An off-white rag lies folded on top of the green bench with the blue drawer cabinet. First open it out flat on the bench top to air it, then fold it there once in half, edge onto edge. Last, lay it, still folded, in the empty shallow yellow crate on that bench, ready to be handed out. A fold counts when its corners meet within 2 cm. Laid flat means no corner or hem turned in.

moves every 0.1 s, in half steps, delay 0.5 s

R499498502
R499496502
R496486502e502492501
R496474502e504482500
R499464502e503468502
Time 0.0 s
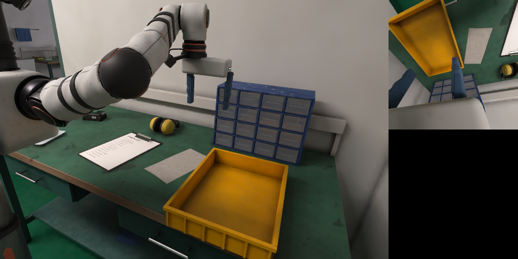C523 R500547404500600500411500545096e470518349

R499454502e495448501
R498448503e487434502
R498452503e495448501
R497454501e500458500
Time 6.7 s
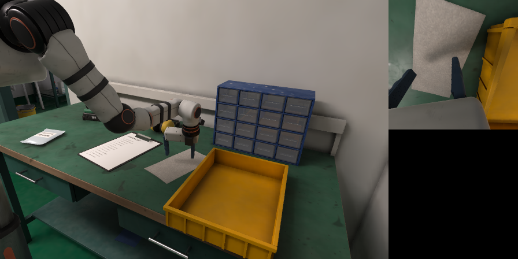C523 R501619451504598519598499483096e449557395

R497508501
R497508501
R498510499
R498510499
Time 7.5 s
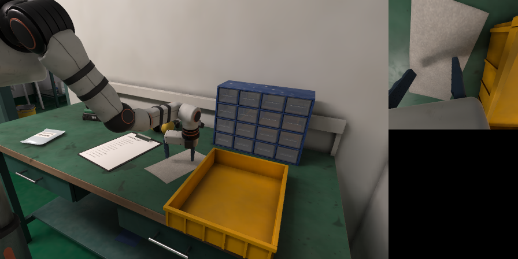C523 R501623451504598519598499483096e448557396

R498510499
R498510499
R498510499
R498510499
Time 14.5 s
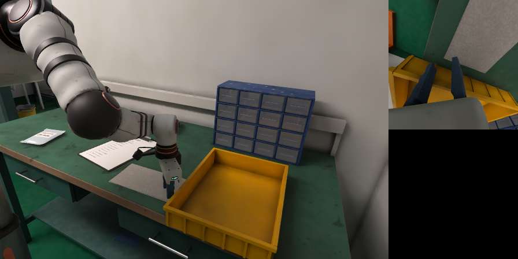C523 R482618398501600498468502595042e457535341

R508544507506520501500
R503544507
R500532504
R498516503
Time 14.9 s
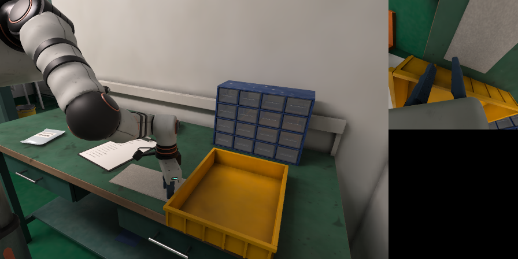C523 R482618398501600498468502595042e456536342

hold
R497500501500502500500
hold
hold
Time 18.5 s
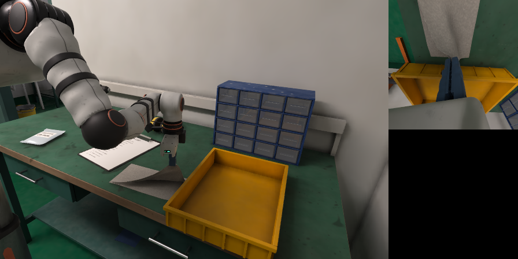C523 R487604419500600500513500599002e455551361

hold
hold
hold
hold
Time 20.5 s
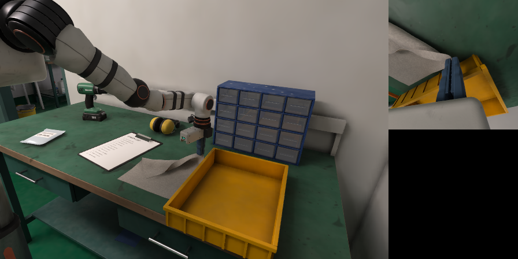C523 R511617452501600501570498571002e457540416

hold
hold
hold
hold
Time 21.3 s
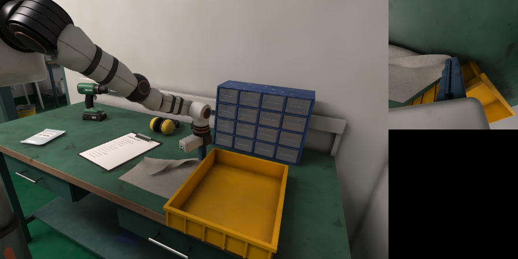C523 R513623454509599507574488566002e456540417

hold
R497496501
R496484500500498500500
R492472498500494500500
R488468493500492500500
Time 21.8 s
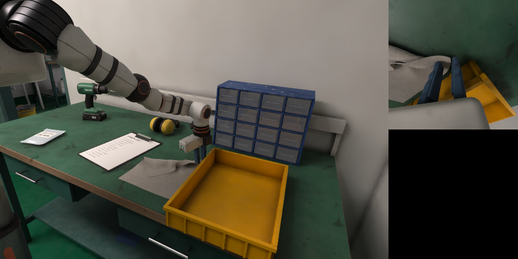C523 R513623454509599507574489566028e456540417

R482468491499492502500
R473470491499490502500
R467472489499486502503
R457474486497484501500
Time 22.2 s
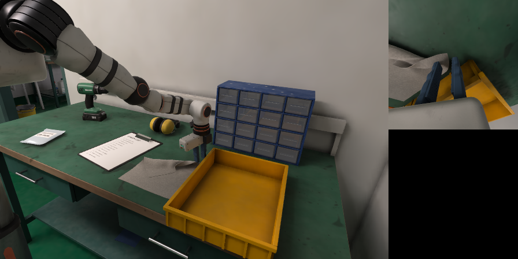C523 R513620454509599507572489568028e455544413

R449478481497484501508
R437484476498480503500
R428488475497478505509
R417494471495474504500
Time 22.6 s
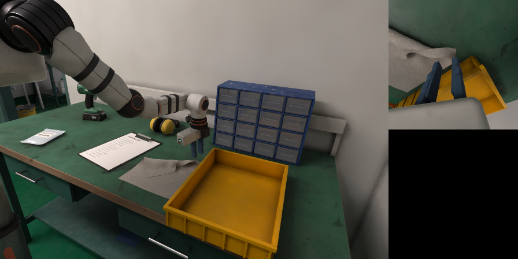C523 R508613452507599507567490574028e452551405

R408500467496472502508
R402508464496470502500
R402518464495470504500
R406530466495472504500
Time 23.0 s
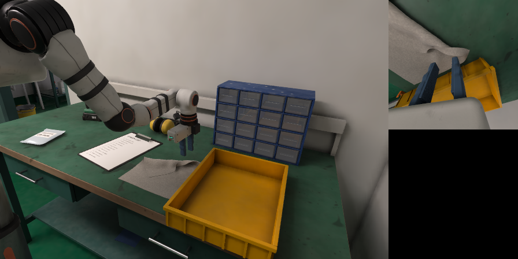C523 R495609447505600506556492583045e446558395

R419536472495478504500
R453524485498488503500
R484510495499496502500
R498502499
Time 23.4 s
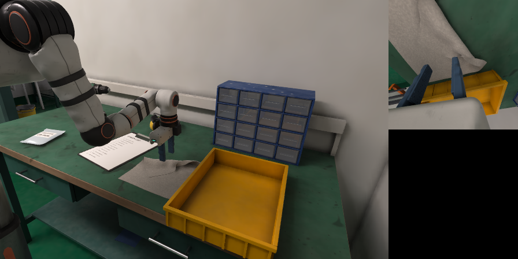C523 R475611440503600504536496593053e432565385

hold
R499504502500504500503
R502522501500518500500
R505538499497528501500
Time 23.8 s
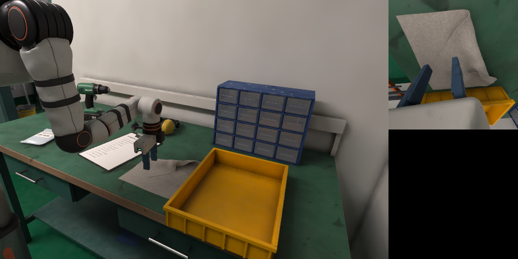C523 R465616436501600502526498596053e423566382

R507540500497518501500
R504536500500506500500
R500526500
R498518499
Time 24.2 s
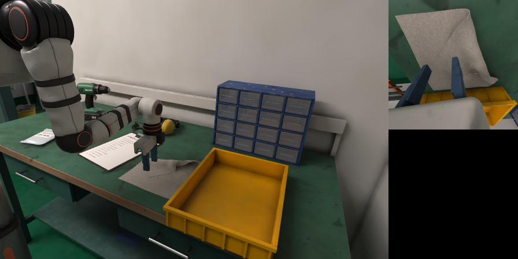C523 R465620435500600502535498594056e423566382

hold
R499502502
hold
hold
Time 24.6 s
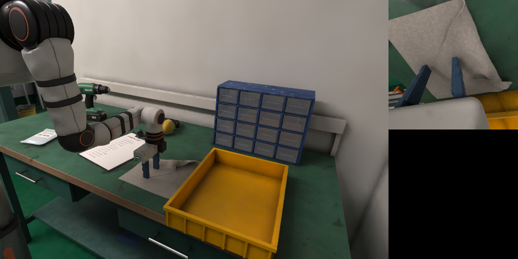C523 R466626435500600501540499592056e424566383

hold
hold
R498502499
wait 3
R499502502500500500483
hold
hold
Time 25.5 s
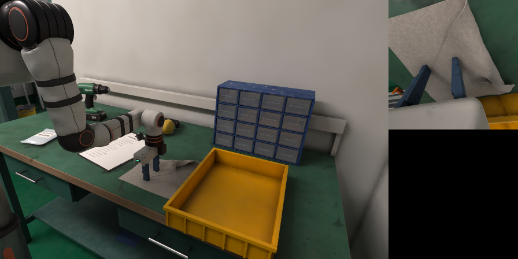C523 R466628435500600501540499592056e424566383

hold
R498502499500500500480
hold
hold
hold
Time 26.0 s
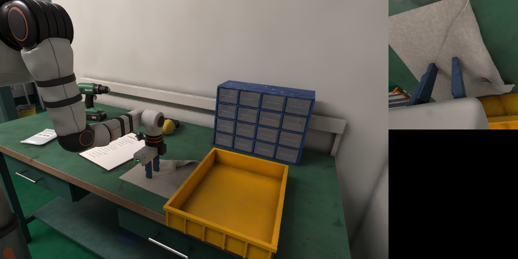C523 R466628435500600501540499592039e424566383

R499502502500500500481
hold
hold
hold
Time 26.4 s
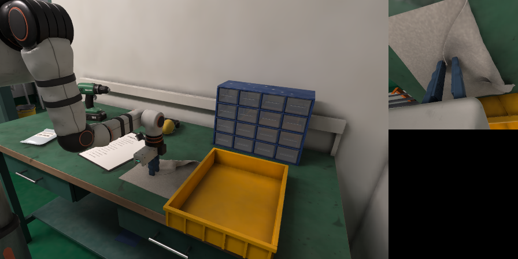C523 R466628435500600502540499592019e424566382

hold
hold
hold
R499476506498498499500
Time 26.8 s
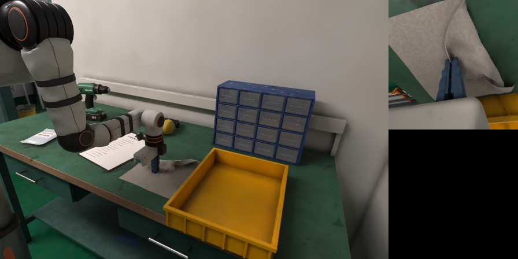C523 R466628435500600502540498592002e424566383

R497450512498496499500
R497434524500492500500
R495428535500488500500
R494432548499484502500
R495442562499482502500
R497458575498482499500
R497478582498480499500
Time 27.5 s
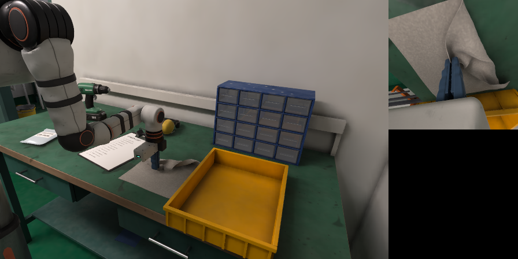C523 R466621437501600501538499593002e424566385

R500500582500480500500
R504518575501484498500
R506530564501486498500
R503538553503488499500
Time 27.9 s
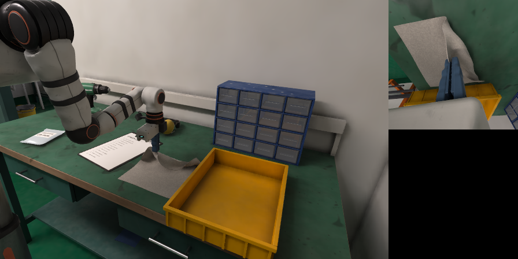C523 R466607449500600501526499596002e424563400

R502544543503490499500
R502548536501494498500
R500546531501496498500
R500540523
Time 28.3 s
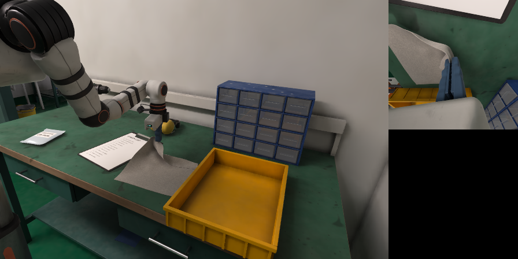C523 R466609467500600499512501599002e426557414

R499524513
hold
hold
hold
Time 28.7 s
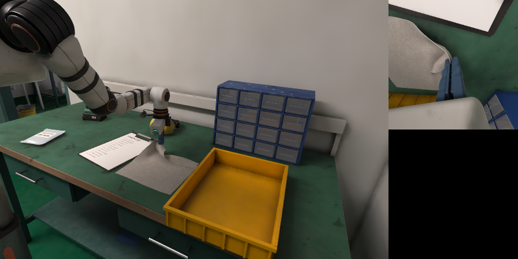C523 R467618475500600499507501600002e430551422

hold
hold
hold
R497498498
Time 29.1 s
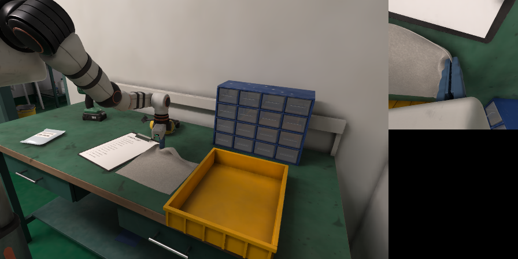C523 R467623478500600499506501600002e431548424

hold
R497498498
hold
hold
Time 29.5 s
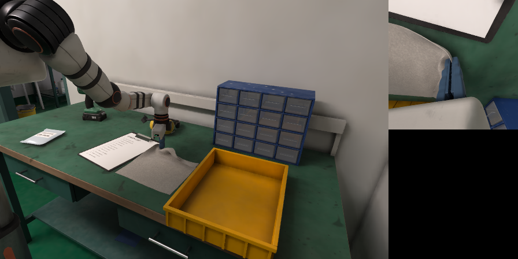C523 R467623478500600500506500600002e431548424

hold
R496496514500492500500
R493494531500486500500
R492496533500484500500
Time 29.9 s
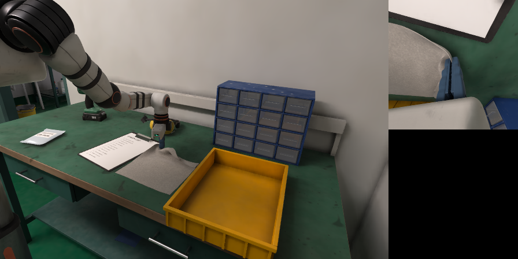C523 R467623477500600500506500600002e431549424

R492500525502486501500
R491504523505488499500
R489506522507492497500
R492502514505496499500
hold
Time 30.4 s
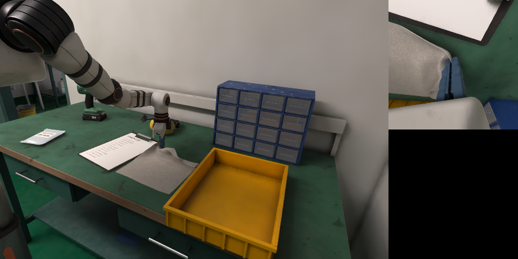C523 R467622482500600499499501600002e432542430

R498498499
hold
hold
hold
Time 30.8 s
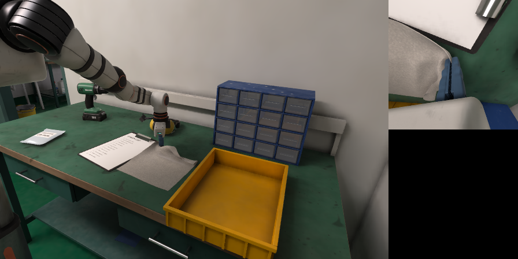C523 R465623486501600503492497600002e434535435

hold
R498498499500500500526
hold
hold
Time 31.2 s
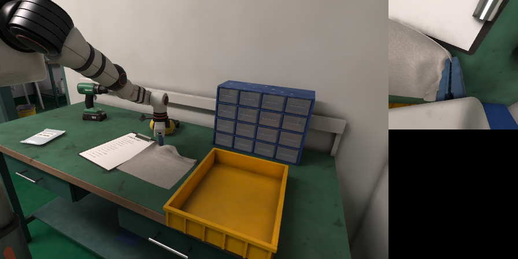C523 R465623487500600503492497600002e434536434

hold
hold
R498490499501498498500
R499478497
R502468492500496500500
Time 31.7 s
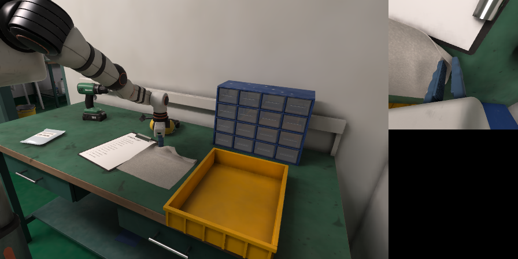C523 R465623487500600503492497600028e434536434

R511460486498492499503
R528456473499488497500
R545456460499486497512
R563468447499482497500
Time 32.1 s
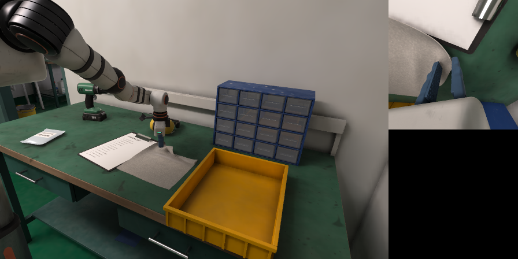C523 R465621487501600504491496600028e432541431

R575482438499480497511
R580496434499478497500
R580508434499478497500
R572526439499482497500
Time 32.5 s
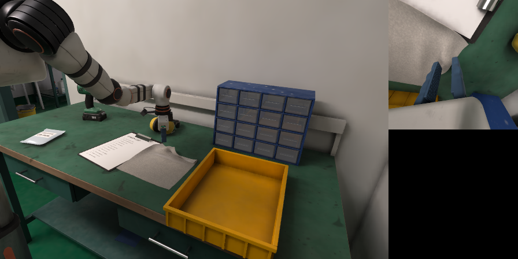C523 R471612481502600503483497598040e432548425

R561534450499486497500
R534522471499492497500
R508506491499498497503
hold
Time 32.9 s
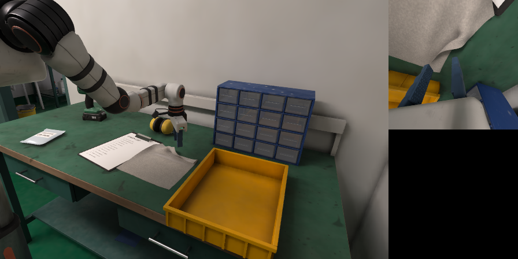C523 R491612466503600504465498594051e442551416

hold
hold
hold
R501520494500506500500
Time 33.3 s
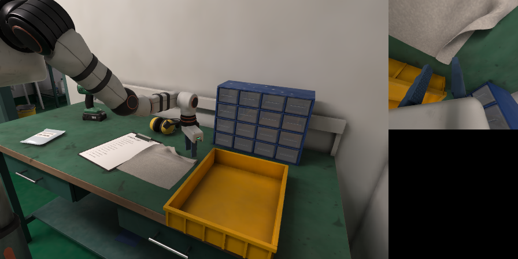C523 R498616461504600504460498592052e447550413

R506540490500510500500
R505540491500508500500
R501532494
R498524496
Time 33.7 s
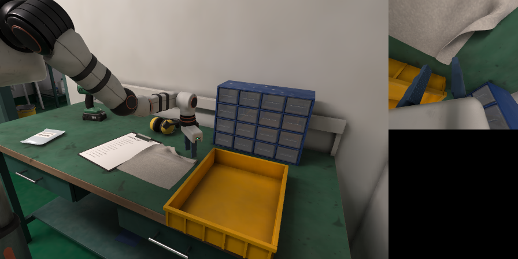C523 R498616461504600504460498592054e447550413

R497518498
hold
R498502499
hold
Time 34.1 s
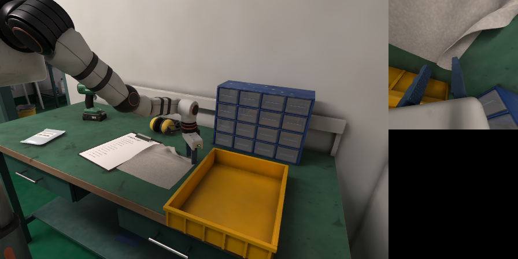C523 R499625459504600503465498594054e448548415

hold
hold
hold
R497500501
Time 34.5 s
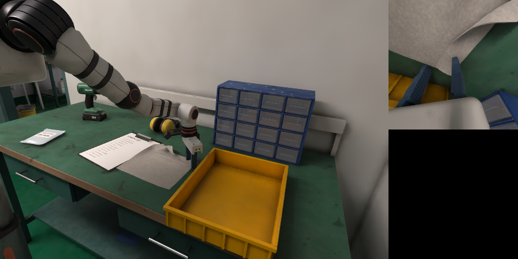C523 R499628459504600503465498594054e449546417

hold
hold
R498502499
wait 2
R498500499500500500483
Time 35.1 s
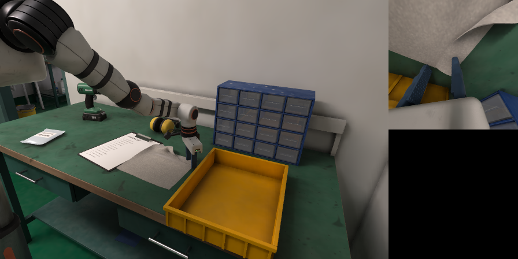C523 R499628459504600503465498594054e449546417

hold
hold
hold
R498500499501500498482
hold
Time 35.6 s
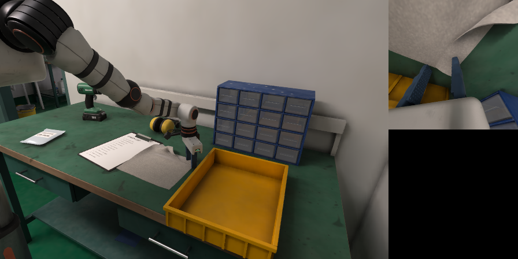C523 R499628459504600503465499594054e449545418

hold
hold
R498500499500500500481
hold
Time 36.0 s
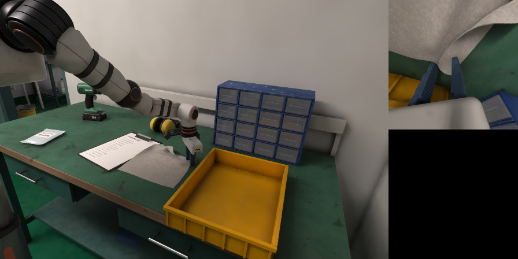C523 R499628459504600503465499594032e449546417

hold
hold
R496502500
hold
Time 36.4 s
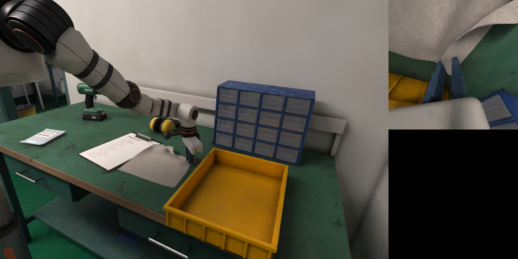C523 R499628459504600503465498594014e449546417

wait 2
R500478500500514500500
R502458501499532502500
R508452502501552503500
R515456507501566503500
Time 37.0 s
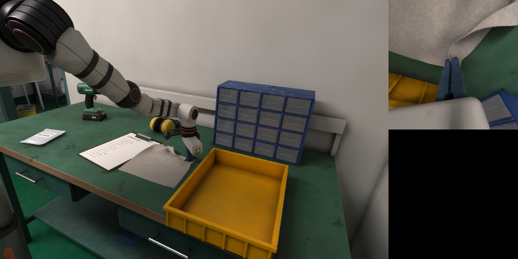C523 R499628459505600503465498594002e449546417

R523464512502570504500
R531474514503570502500
R533484515508568498500
R533494515513568494500
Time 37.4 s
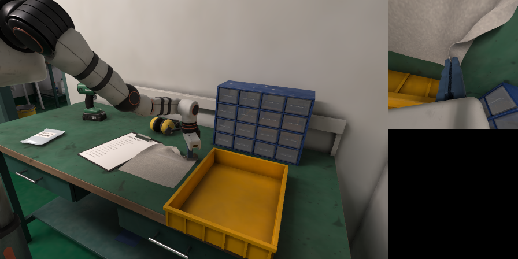C523 R501620459504600502494498600002e449548415

R533510515522566490500
R532524517529560487500
R528532515529542483500
R523532512525520482500
